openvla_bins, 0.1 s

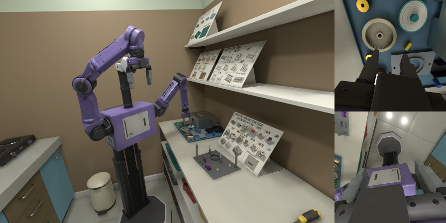R -126 -132 736, 9 95 30, -71 27 -65, 94. L 204 113 1541, 19 94 28, 98 -17 -6, 44. Base. Camera 682, -8 -95 -30

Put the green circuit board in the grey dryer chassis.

128 128 128 128 128 128 255 121 124 146 127 120 124 120 128 128 128
